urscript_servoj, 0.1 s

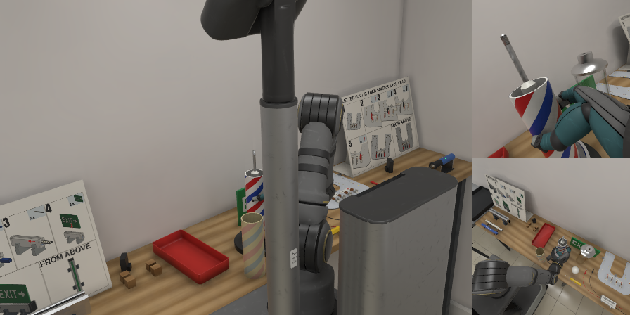R joints 61 27 9 128 112 57 -82, 452 -200 168, 67 63 -38, 69 -73 1, 50, tips 13 9 104, 18 72 106, 4 73 105. Torso joints 515. Base. Camera -574 607 831, 75 -54 -39, -60 -80 -6
servoj([1.0691, 0.4694, 0.1644, 2.2383, 1.9618, 0.9910, -1.4311])
rq_move(96)
set_thumb([0.013, 0.009, 0.104])
set_index([0.018, 0.072, 0.106])
set_middle([0.004, 0.073, 0.105])
set_torso([0.515])
set_base([0.000, 0.000, 0.0000])

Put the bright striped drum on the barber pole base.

servoj([1.0692, 0.4686, 0.1644, 2.2390, 1.9614, 0.9905, -1.4306])
rq_move(143)
set_thumb([0.014, 0.032, 0.099])
set_index([0.017, 0.058, 0.104])
set_middle([0.003, 0.063, 0.104])
